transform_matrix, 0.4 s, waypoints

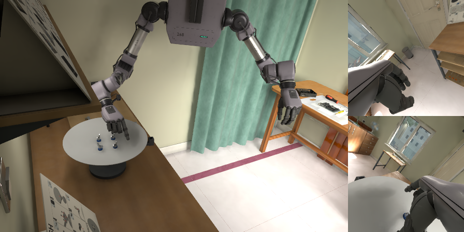R 519 -289 178, 23 19 -95, 73 62 30, 73, tips 11 -15 121, 26 103 125, 5 44 74, -11 40 66, -27 38 59. L 461 419 307, 0 0 -100, -98 -20 0, 23, tips 15 -28 124, 22 -66 125, 5 -65 125, -11 -40 66, -27 -38 60. Base. Camera 1473 -63 857, -87 0 -50, -5 99 9
right matrix: -0.645 0.729 0.228 0.519 0.764 0.616 0.191 -0.289 -0.001 0.297 -0.955 0.178; gripper: 0.073; thumb: 0.011 -0.015 0.121; index: 0.026 0.103 0.125; middle: 0.005 0.044 0.074; ring: -0.011 0.040 0.066; little: -0.027 0.038 0.059
left matrix: 0.196 -0.981 0.001 0.461 -0.981 -0.196 0.002 0.419 -0.002 -0.001 -1.000 0.307; gripper: 0.023; thumb: 0.015 -0.028 0.124; index: 0.022 -0.066 0.125; middle: 0.005 -0.065 0.125; ring: -0.011 -0.040 0.066; little: -0.027 -0.038 0.060
base: 0.000 0.000 0.000

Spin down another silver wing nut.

right matrix: -0.645 0.730 0.227 0.555 0.764 0.616 0.191 -0.279 0.000 0.297 -0.955 0.178; gripper: 0.070; thumb: 0.017 -0.011 0.123; index: 0.026 0.105 0.124; ring: -0.012 0.040 0.065
left matrix: 0.196 -0.981 0.001 0.461 -0.981 -0.196 0.002 0.419 -0.002 -0.002 -1.000 0.307; ring: -0.012 -0.040 0.066
